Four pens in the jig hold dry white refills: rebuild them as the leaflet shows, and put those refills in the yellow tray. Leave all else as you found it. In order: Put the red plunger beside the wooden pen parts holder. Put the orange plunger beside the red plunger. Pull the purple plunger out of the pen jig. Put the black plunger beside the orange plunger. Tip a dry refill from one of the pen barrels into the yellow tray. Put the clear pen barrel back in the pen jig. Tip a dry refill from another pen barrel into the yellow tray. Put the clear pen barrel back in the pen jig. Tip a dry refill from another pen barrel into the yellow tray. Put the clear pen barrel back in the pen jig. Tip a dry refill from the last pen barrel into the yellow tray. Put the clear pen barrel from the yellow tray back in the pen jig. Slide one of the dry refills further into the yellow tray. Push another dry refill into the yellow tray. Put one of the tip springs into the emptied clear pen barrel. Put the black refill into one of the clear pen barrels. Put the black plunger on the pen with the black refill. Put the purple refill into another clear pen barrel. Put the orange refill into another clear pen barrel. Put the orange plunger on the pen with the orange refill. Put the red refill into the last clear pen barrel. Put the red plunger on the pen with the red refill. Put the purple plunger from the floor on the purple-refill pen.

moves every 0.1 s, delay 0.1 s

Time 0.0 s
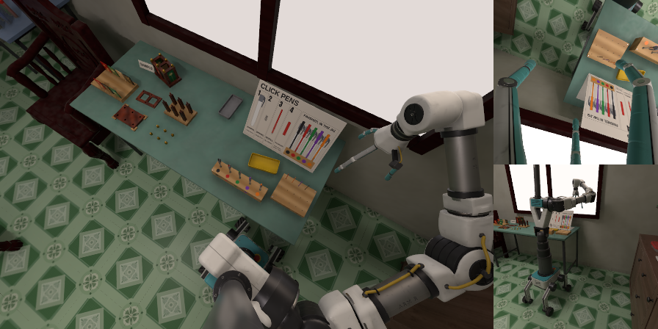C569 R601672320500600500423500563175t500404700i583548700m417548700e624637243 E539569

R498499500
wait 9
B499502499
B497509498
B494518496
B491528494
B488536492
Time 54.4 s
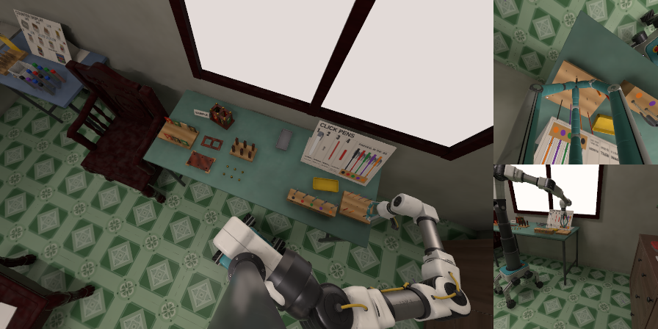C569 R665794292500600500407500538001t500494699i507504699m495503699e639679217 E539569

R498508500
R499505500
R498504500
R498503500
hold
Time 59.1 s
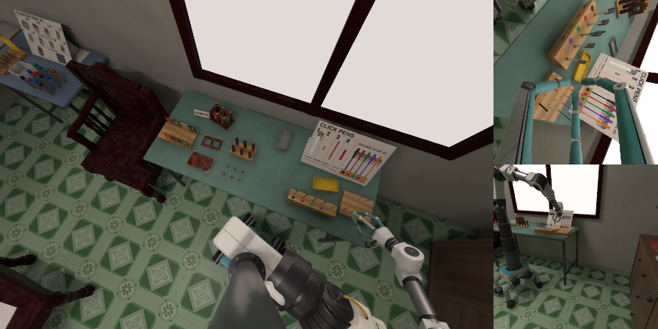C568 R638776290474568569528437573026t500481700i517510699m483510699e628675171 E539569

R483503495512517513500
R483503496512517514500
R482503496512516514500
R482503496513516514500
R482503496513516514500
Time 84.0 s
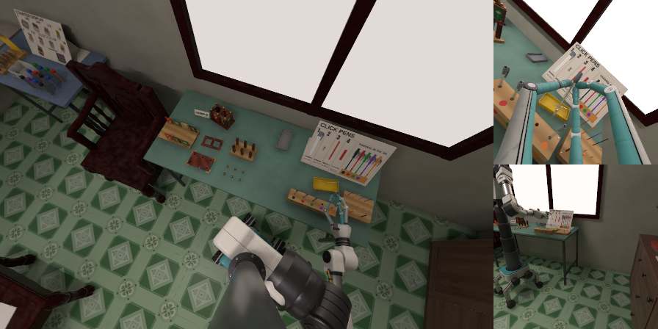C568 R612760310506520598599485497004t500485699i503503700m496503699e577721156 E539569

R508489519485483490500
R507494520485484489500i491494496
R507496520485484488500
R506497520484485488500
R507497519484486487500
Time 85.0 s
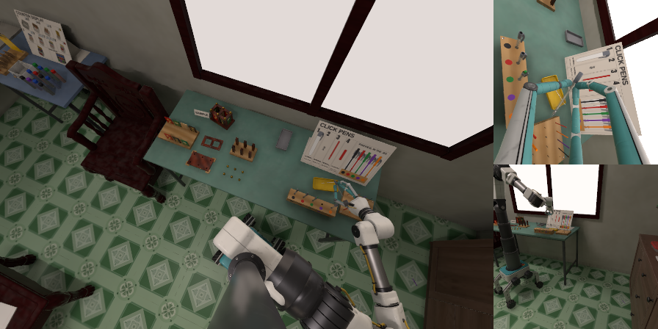C568 R616759325482564575579464549004t500485699i503503700m495503699e617706178 E539569

R503497519483489485500
R503497519483490485500i492494496
R503497519483491485500
R502498519482491485500
R502500519482491485500
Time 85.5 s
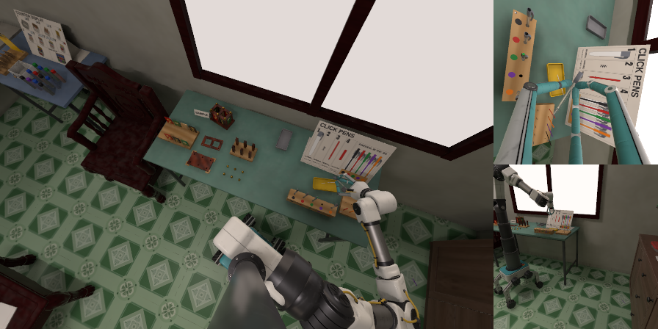C569 R619760332488583554562464569005t500485699i504503700m495503699e623708199 E539569

R501503519482491485500
R501507518481492485500
R500513516481493485500
R500520515481493485500
R499531513481493485500
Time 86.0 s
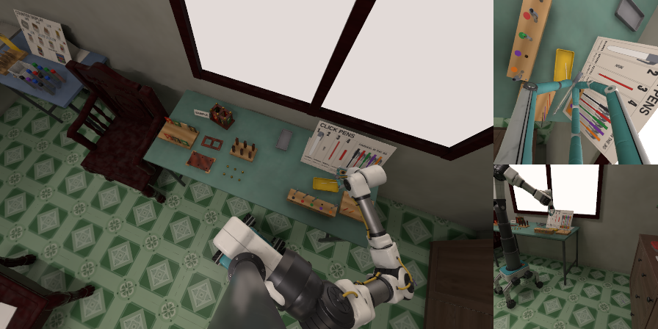C569 R621764337502596529546473585005t500485699i504503700m495503699e625707224 E539569

R499541511481493486500
R498553508482494487500
R497561506483494487500
R496565504485495488500
R496562503486495489500i493495497
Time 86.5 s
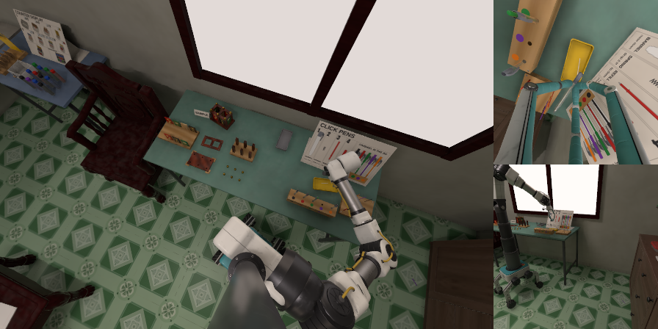C569 R622785339519598503533490594002t500486699i502502699m496502699e618710244 E539569

R497551501489497492500
R498537501492497494500
R499520500
R498509500
R498502499500500499500
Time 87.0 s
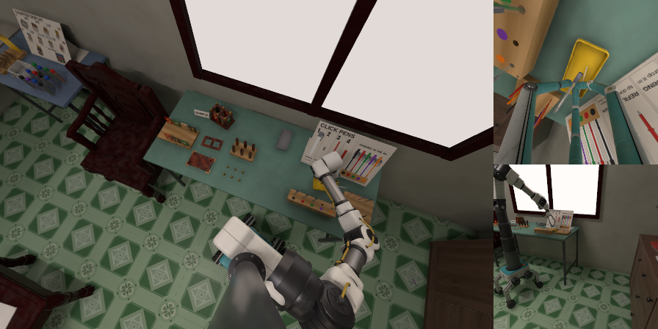C569 R623803339529595491529500596004t500485699i503503700m494503700e608715255 E539569

hold
hold
R499498500
R498499500499500498500
R497501501498500494500
R495503501497500490500
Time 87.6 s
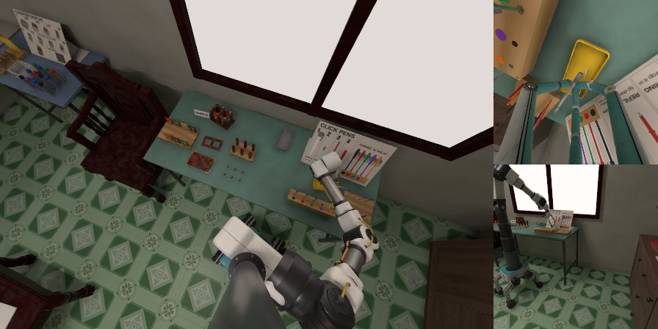C569 R623803339529595491529500596004t500485699i503503700m494503700e608715256 E539569

R494503501496500487500e488502515
R493503501496500487500e486502517
R494503502496500486500
R494504502496500486500
R494505501496500486500
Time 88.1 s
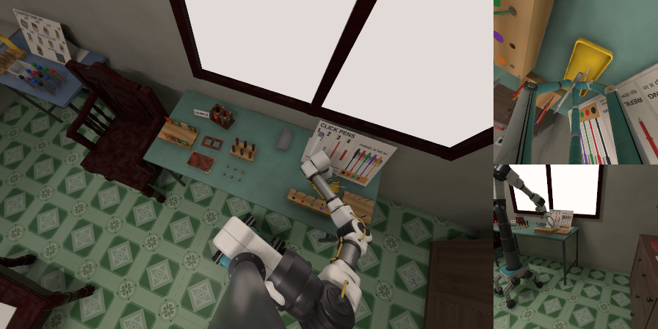C569 R622805339544588486529501596004t500485699i503503700m494503700e602716262 E539569

R494504501496500487500
R495503501497500489500
R496502501498500492500
hold
hold
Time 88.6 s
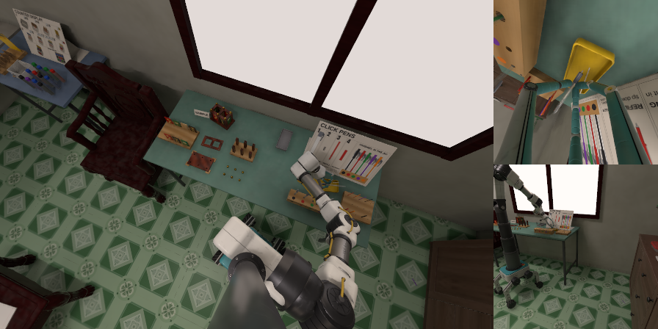C569 R622806339559578481529501596004t500485699i503503700m494503700e594718268 E539569

R499499499
hold
hold
R501501499501500504500
R504504498502499507500
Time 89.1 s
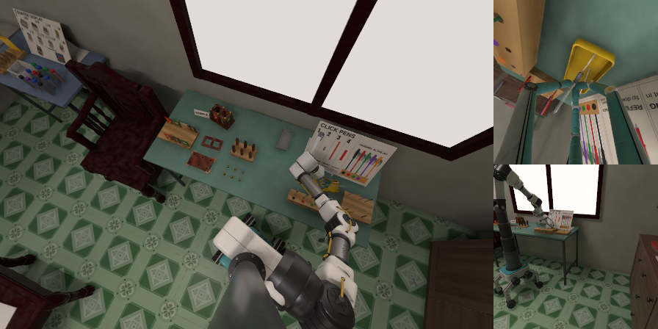C569 R621806339560578481529500596004t500485699i503503700m494503699e593718268 E539569

R506506497503499511500
R507507497503498513500
R507507498503499513500
R506507498504499513500
R508506497504500512500
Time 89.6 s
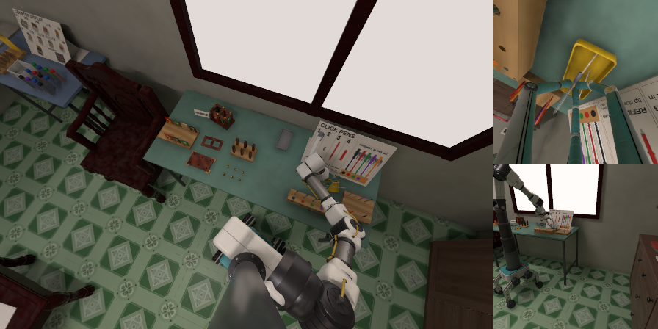C569 R623810339548586485527501596004t500485699i503503700m494503699e599718263 E539569

R510503496503500510500
R514499495502500507500
R518495494
R520492493e514492493
R521491493
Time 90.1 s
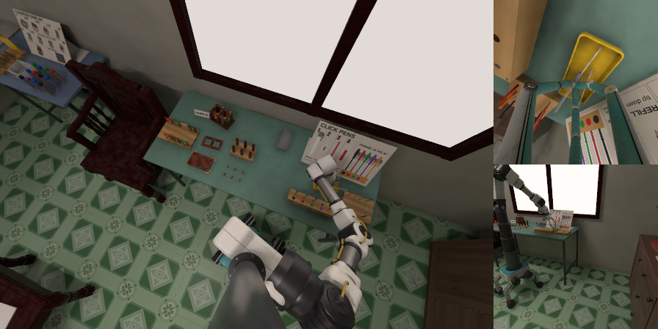C569 R628812337537592489527501596004t500485699i503503700m494503699e605717258 E539569

R521491493
R521491494
R520491494
R517492495
R511494495
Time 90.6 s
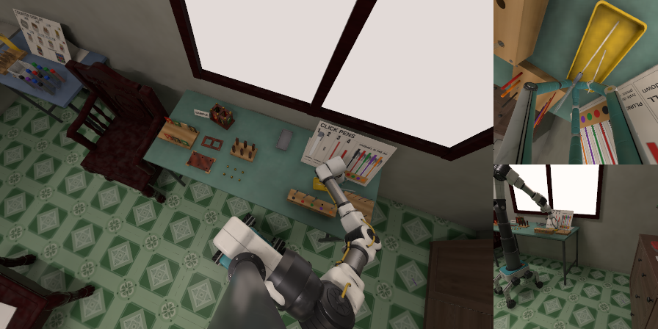C569 R637808335536593489527501596004t500485699i503503700m494503699e610714255 E539569

hold
R500498499
hold
hold
R499480499503501502500
